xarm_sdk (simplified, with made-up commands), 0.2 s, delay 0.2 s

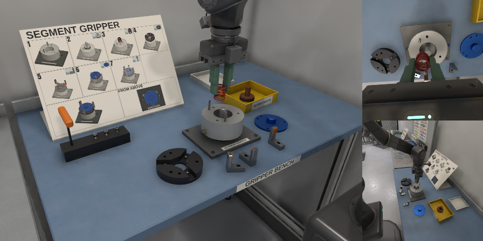R 476 122 153, 0 1 -100, -1 -100 -1, 29. Base. Camera -38 579 459, 72 -48 -51, -55 -84 1
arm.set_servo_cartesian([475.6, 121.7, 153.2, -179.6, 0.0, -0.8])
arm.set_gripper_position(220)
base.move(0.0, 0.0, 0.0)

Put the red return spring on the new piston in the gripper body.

arm.set_servo_cartesian([474.1, 107.2, 129.8, -180.0, 0.0, -0.8])
arm.set_gripper_position(11)
base.move(-0.1, 0.0, 0.0)
